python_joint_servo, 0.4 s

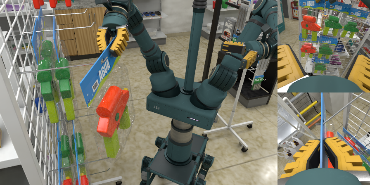R joints -8 30 34 52 136 -60 19, 682 -51 1530, 75 27 -60, 25 -96 -12, 0. L joints 6 -31 -11 130 68 59 79, 358 220 1446, 67 -74 -7, -74 -67 5, 87. Torso joints 197. Camera 1163 294 1789, -73 -39 -56, -47 88 0
right.servo_j([-0.139, 0.528, 0.600, 0.915, 2.379, -1.042, 0.338])
right.gripper.move(0.000)
left.servo_j([0.111, -0.543, -0.200, 2.264, 1.181, 1.036, 1.381])
left.gripper.move(0.087)
torso.move(0.197)

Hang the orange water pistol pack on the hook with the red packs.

right.servo_j([-0.182, 0.515, 0.593, 0.915, 2.356, -1.070, 0.375])
left.servo_j([0.111, -0.543, -0.200, 2.264, 1.181, 1.037, 1.381])
